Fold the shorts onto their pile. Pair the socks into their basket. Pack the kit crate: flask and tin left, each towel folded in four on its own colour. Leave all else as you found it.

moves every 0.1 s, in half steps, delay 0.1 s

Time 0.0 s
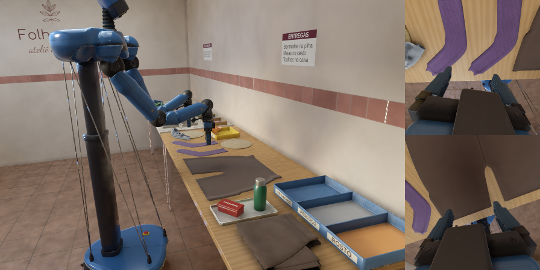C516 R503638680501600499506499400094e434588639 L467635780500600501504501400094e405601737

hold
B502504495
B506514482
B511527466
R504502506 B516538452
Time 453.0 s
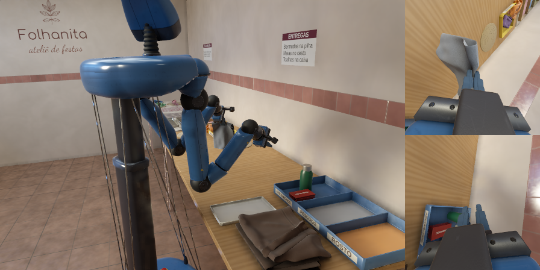C516 R582616590556552564534415539018e492639541 L532608676530571564531429564005e459628630

B487467418
B487466418
B487466418
B487467419
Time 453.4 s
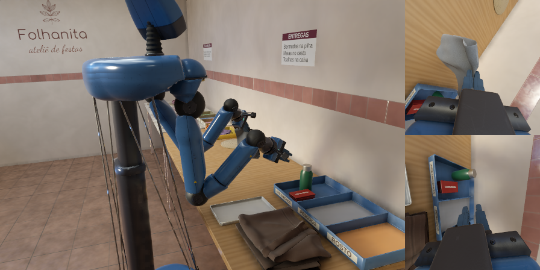C516 R588616538571552548543415530018e489639513 L561608633545571555546429554005e479628607

B488467420
B488468422
B488469424
R498498502 B489470428
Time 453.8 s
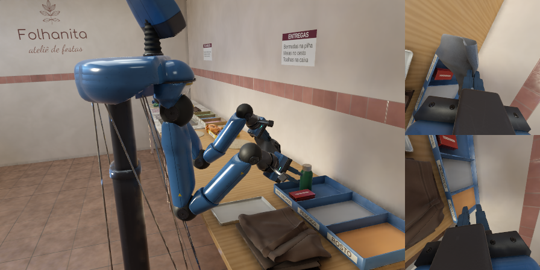C516 R581616487580552529549415518018e479639487 L579608587557571542557429541005e493628581

B490471432
B491473435
B491476440
B492478446
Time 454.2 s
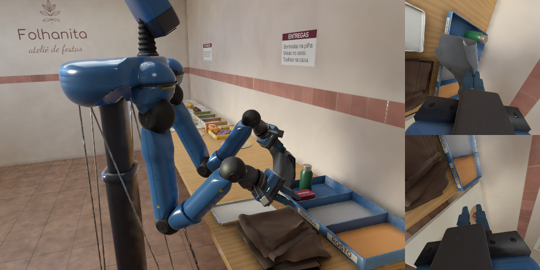C516 R566615447585552512551415508018e466639467 L584608544565571529565429528005e499628556

B493479451
B494482457
B495485463
B496487470
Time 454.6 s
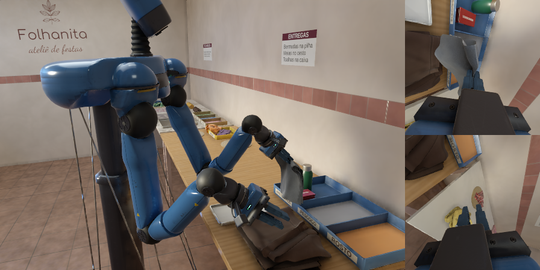C516 R550615421586552500552414500018e454639455 L582608515568571520568429519005e500628538

B497490477
B498493484
B499496490
hold
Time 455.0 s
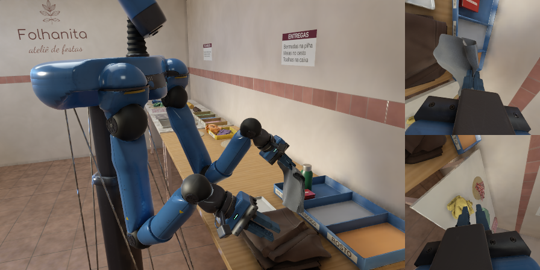C516 R542615410585552494552414497018e446639449 L580608501569571515569429514005e500628528

hold
hold
hold
hold
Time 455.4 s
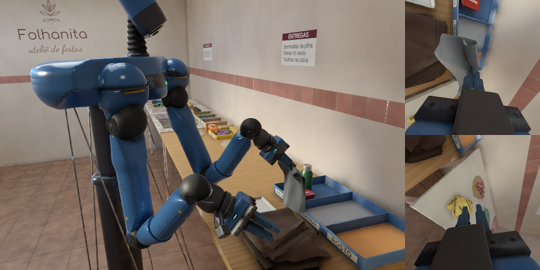C516 R542615410585552494552415497018e446639449 L581608502569571515569429514005e500628528

hold
hold
hold
hold
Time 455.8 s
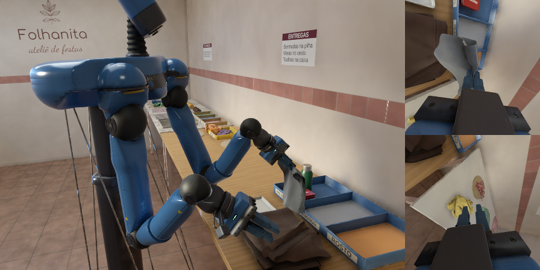C516 R542615410585552494552415497018e446639449 L581608502569571515569429514005e500628528

hold
hold
hold
hold
hold
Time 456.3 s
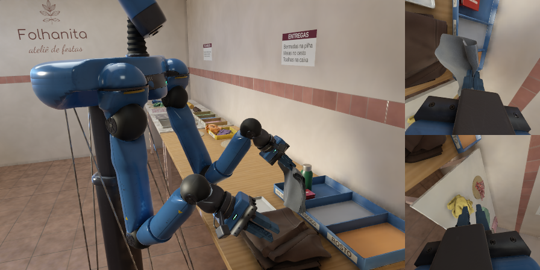C516 R542615410585552494552415497018e446639449 L581608502569571515569429514005e500628528

hold
hold
hold
hold
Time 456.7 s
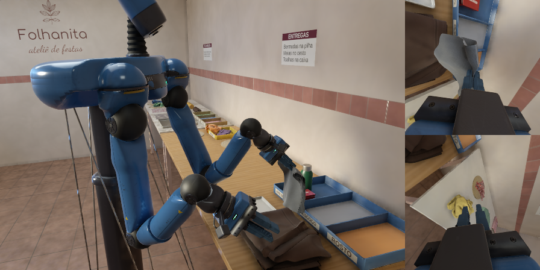C516 R542615410585552494552415497018e446639449 L581608502569571515569429514005e500628528

hold
hold
L509500509
L521502517500500502500
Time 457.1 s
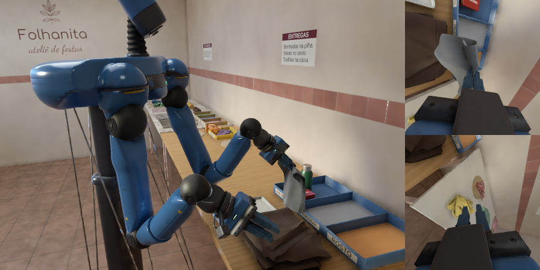C516 R542615410585552494552415497018e446639449 L581608502569571515569429514005e500628528

L529504524500498504500
L534504528500498504500
L540506531498498504500
L542506533498498506500
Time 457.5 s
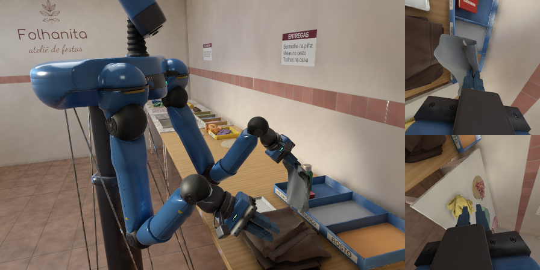C516 R542615410585552494552415497018e446639449 L588609507567572515571431515005e503627530

L546508537500498506500
L550510539500498504500
L554512537498498504500
L556508534498498506500
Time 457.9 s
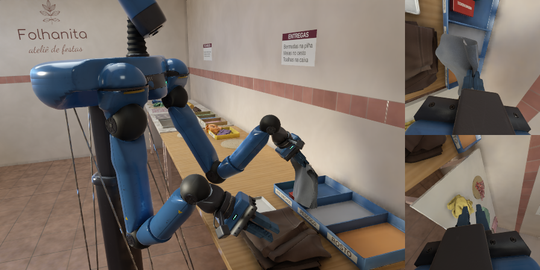C516 R542615410585552494552415497018e446639449 L599611516564575516573434517005e510625533

L556508532500498506500
L554508529500498506500
L555506523498498504500
L555506520498498504500
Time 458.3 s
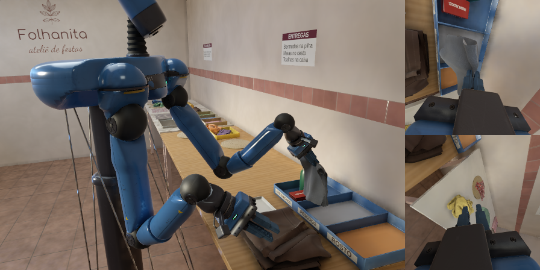C516 R542615410585552494552415497018e446639449 L611613522560578516576438519005e518621536

L557508518500498504500
L557512516500500504500
L559512516498500506500
L561512518498500506500
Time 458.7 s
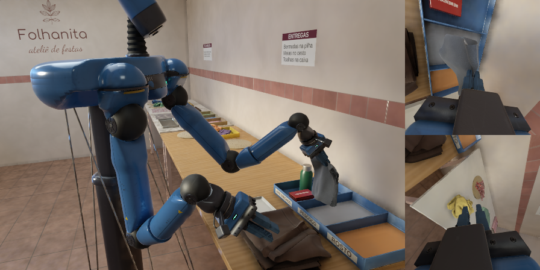C516 R542615410585552494552415497018e446639449 L624616526557581516578441521005e526615537

L561514516498502504500
L559518514498502504500
L555520514498500504500
L551518517500500504500
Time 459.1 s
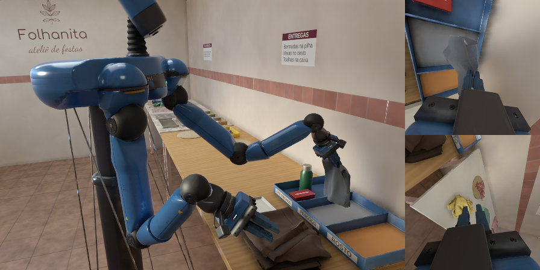C516 R542615410585552494552415497018e446639449 L638620530553583515581445522005e535607539

L547516515
L545516513
L537516510
L530518508500500500500
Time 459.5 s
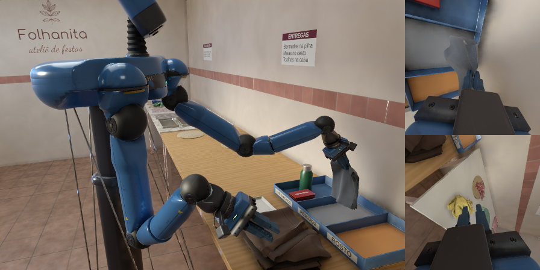C516 R542615410585552494552415497018e446639449 L649624533552584515581446522005e541599541

L528522508
L530522508
L530522508
L530522508
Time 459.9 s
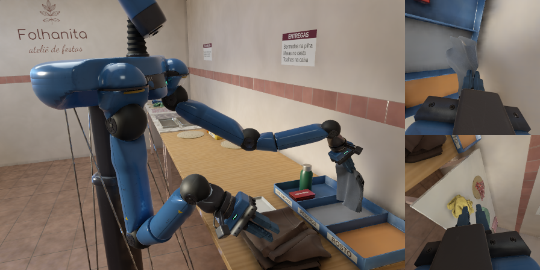C516 R542615410585552494552415497018e446639449 L655629535551584515582446522005e546592542

L526520506
L520518503
L512514503
L508508503
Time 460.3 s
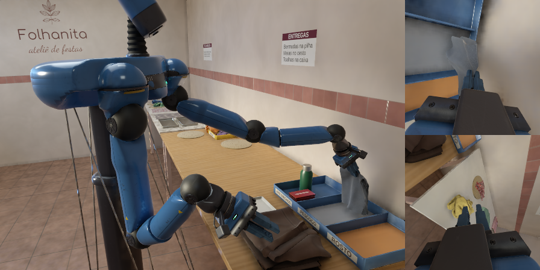C516 R542615410585552494552415497018e446639449 L660634536552584515582446522005e550584542

L504504500
hold
hold
hold
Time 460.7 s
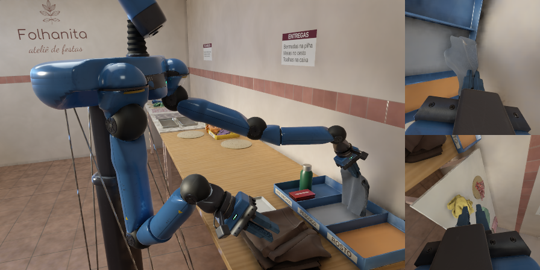C516 R542615410585552494552415497018e446639449 L661634537552584515581446522005e551580542

hold
hold
L498500500
hold
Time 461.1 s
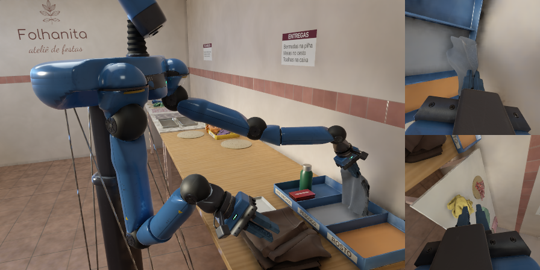C516 R542615410585552494552415497018e446639449 L661635537552584515581446522005e551581542

hold
hold
hold
hold
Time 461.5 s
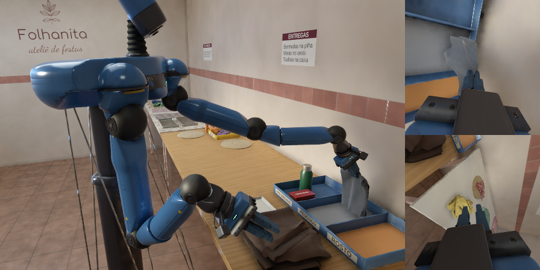C516 R542615410585552494552415497018e446639449 L661635537552584515581446522005e551581542

hold
hold
hold
hold
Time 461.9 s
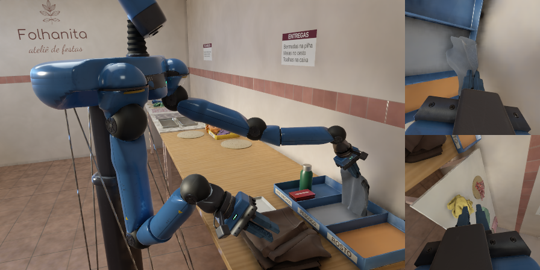C516 R542615410585552494552415497018e446639449 L661635537552584515581446522005e551581542

hold
hold
hold
hold
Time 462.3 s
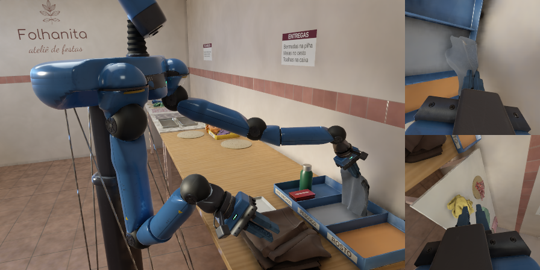C516 R542615410585552494552415497018e446639449 L661635537552584515581446522005e551581542

hold
L496502500
L494506500
L490508499
L488508499
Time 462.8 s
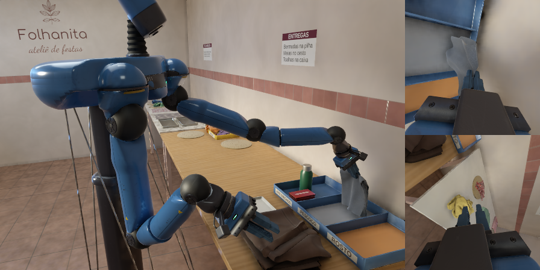C516 R542615410585552494552415497018e446639449 L661635536552584515581446522005e550582542

L486512497500500498500
L484514497
L484516497
L484516497500500498500
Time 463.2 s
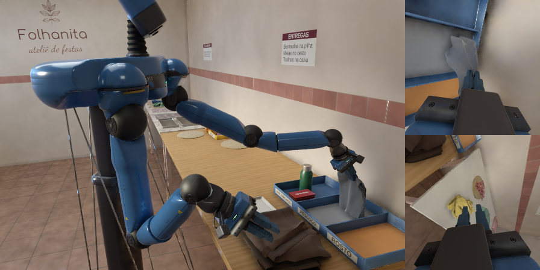C516 R542615410585552494552415497018e446639449 L658638536552584515581445522005e547590542

L482520497
L480520497
L480518495
L478520493
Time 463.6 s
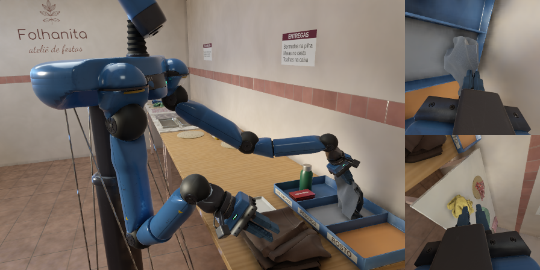C516 R542615410585552494552415497018e446639449 L653643535553583515580445522005e542598542

L476522492500500498500
L476522492
L476524492
L478526493
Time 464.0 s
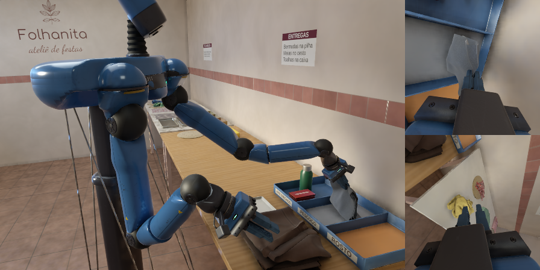C516 R542615410585552494552415497018e446639449 L649647534554583515580444522005e538604542

L476528492
L476526492
L474526494
L474528494
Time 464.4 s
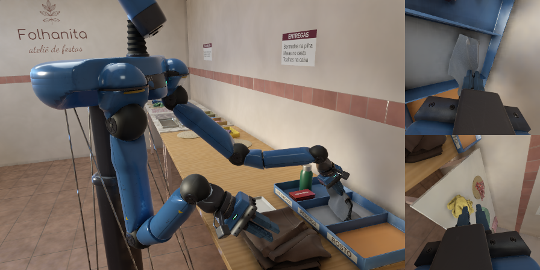C516 R542615410585552494552415497018e446639449 L644653532554583515580444522005e533609541

L476530494
L476530494500500502500
L478530495
L478532493500500502500
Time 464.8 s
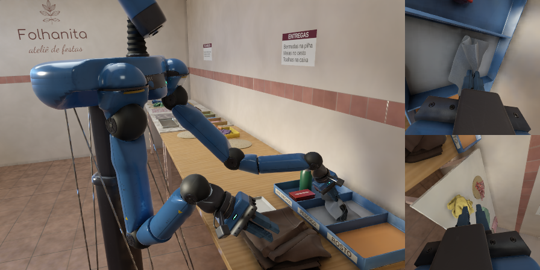C516 R542615410585552494552415497018e446639449 L638660531554583515580444522005e527615542

L480528493
L480526495500502502500
L482526495
L484526497500500502500
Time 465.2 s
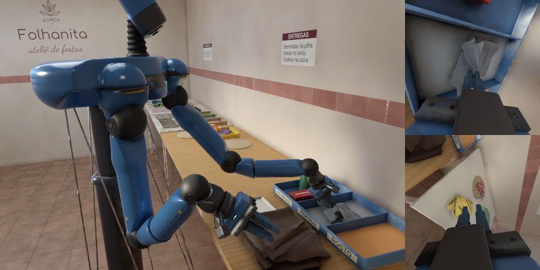C516 R542615410585552494552415497018e446639449 L634666529553584515581445521005e525617541

L486522497500500504500
L486518497
L488518499498500502500
L490516499
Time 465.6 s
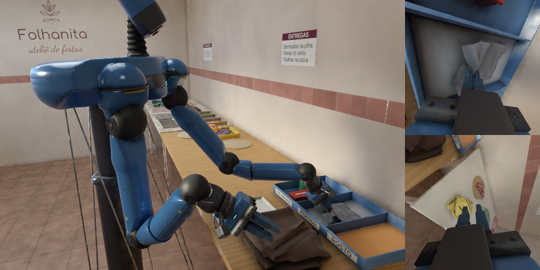C516 R542615410585552494552415497018e446639449 L631671529551585515582447521005e523619541

L492514499500500502500
L494510500
L498506500500500502500
hold
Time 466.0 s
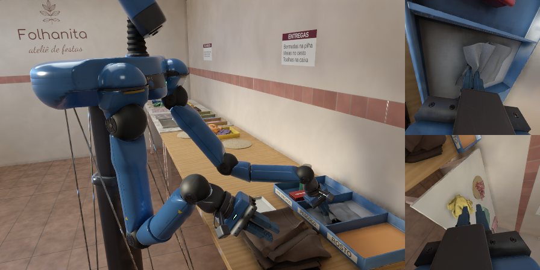C516 R542615410585552494552415497018e446639449 L629674528551585514582447522005e521620542

hold
hold
L500494500
L498486500
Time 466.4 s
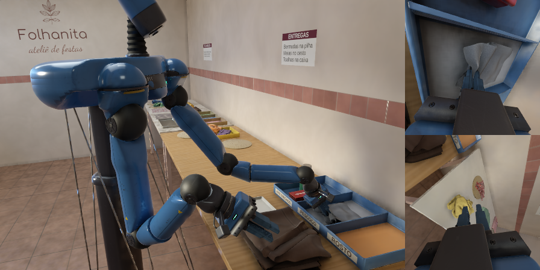C516 R542615410585552494552415497018e446639449 L629674528550585514582448522005e522619542

L498480498
L498476496
L498474496
L498474498
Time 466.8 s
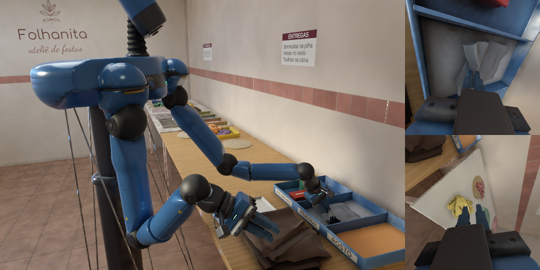C516 R542615410585552494552415497018e446639449 L629670528550585514582448522005e521620542

L498478500
L498482500
L494486500
L492488497
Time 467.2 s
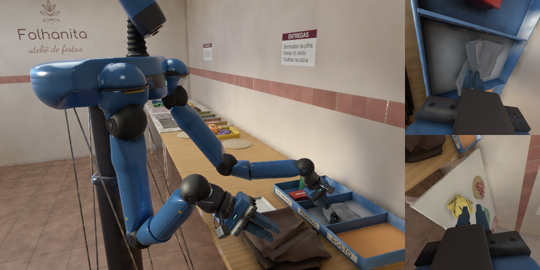C516 R542615410585552494552415497018e446639449 L628665528550585514582448522005e521620542

L490490497
L490490497
L490490497
L490490497
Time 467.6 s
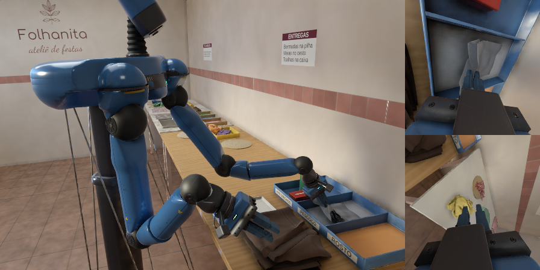C516 R542615410585552494552415497018e446639449 L626663527550585514582448522005e519621542

L490494497
L492496499
hold
hold
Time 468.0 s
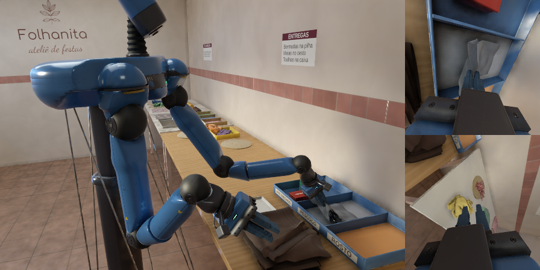C516 R542615410585552494552415497018e446639449 L624662527550585514582448522005e518622542

L500500500
hold
L500498500
L504490502
L510478503
L516470503
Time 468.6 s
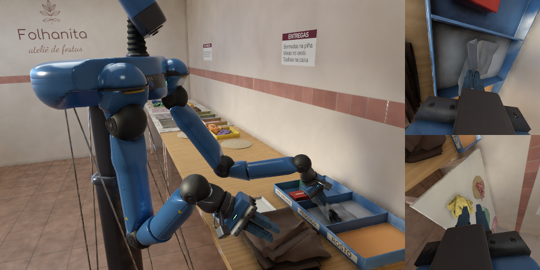C516 R542615410585552494552415497018e446639449 L625661527550585514582448522005e518622542

L520466503500500498500
L524464504
L528460506502500496500
L530458506
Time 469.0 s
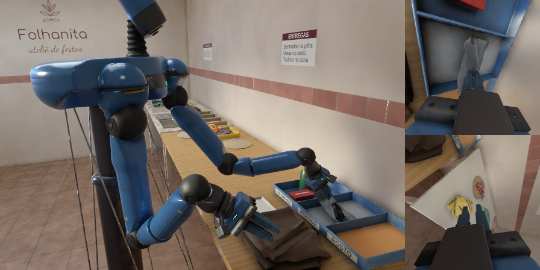C516 R542615410585552494552415497018e446639449 L630653528552584514582447522005e522619541

L530458506500500496500
L532460508500500496500
L533462510500500496500
L533464510502500496500
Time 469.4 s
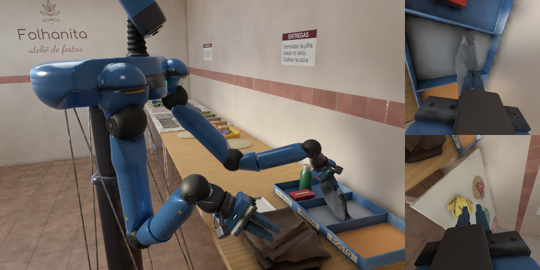C516 R542615410585552494552415497018e446639449 L637644529554583515580444522005e528614541

L535466510502500494500
L539468513503500492500
L543470513503500492500
L543472515503500492500
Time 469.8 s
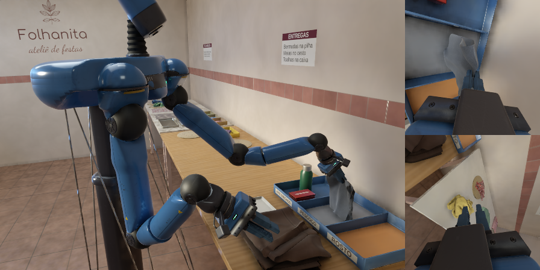C516 R542615410585552494552415497018e446639449 L645637532558580517577440521005e534608541

L543472515501500490500
L539478513501500490500
L536486508503502492500
L534494508503502492500
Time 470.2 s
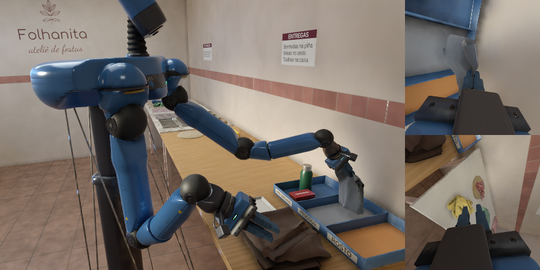C516 R542615410585552494552415497018e446639449 L655632535563576517573435520005e539602541

L532498508503500492500
L528500508503500492500
L528500508503500492500
L527500510503500492500
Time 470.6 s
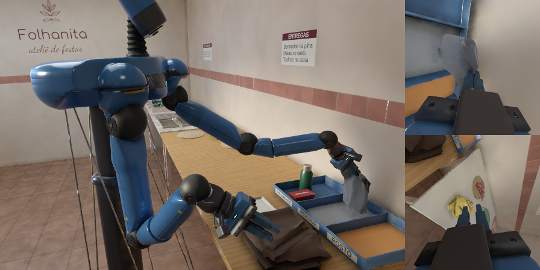C516 R542615410585552494552415497018e446639449 L661632537567572519570431518005e543597541

L526500508503500492500
L524500508501500492500
L520500505500500494500
L514500503502500496500
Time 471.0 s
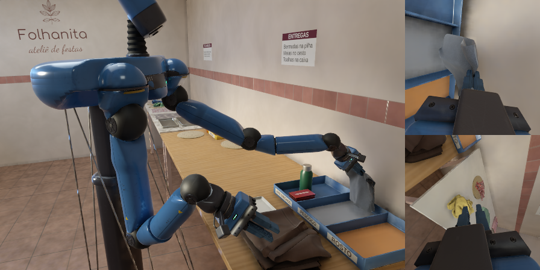C516 R542615410585552494552415497018e446639449 L667632538571568520566427518005e546592542

L508500501502500496500
L504500500
hold
hold
